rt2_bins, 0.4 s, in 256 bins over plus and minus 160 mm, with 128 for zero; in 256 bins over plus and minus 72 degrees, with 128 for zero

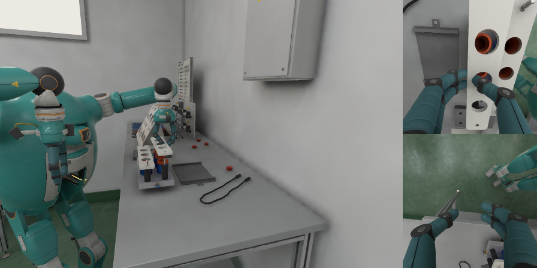R 389 -208 156, -2 1 -100, -81 59 2, 40, tips 0 -29 146, 12 28 147, -12 28 147. L 444 205 152, 2 2 -100, -74 -68 -2, 3, tips 0 10 145, 12 -10 146, -12 -10 147. Base. Camera 943 -524 390, -40 89 -22, 91 42 2

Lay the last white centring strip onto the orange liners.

0 128 128 128 128 128 128 173 128 128 128 128 128 128 128 128 128 127 129 112 126 133 127 255 128 128 128 128 128 128 128 128 128 128 128 128
